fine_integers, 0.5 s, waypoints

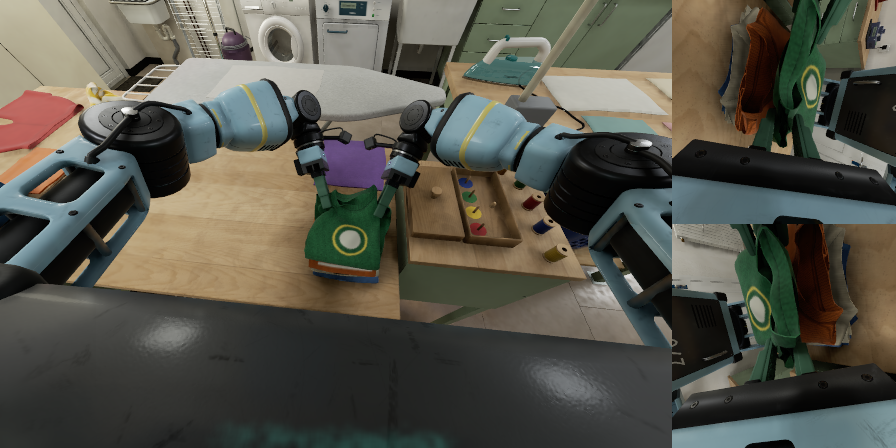R 485 -62 903, -69 33 -64, 68 0 -73, 22. L 498 61 904, -69 -35 -64, -68 0 73, 24. Base. Head 6 57. Camera 171 7 1325, 54 5 -84, 10 -100 0
48542,-6199,90263,-17472,-15050,4289,2209,49819,6134,90414,17445,-14987,-4136,2385,0,0,0,990,10005

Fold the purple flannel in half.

50996,-10243,91660,-18009,-15932,3184,2207,52082,10283,91758,18035,-15868,-3078,2381,-5,6,0,990,10001
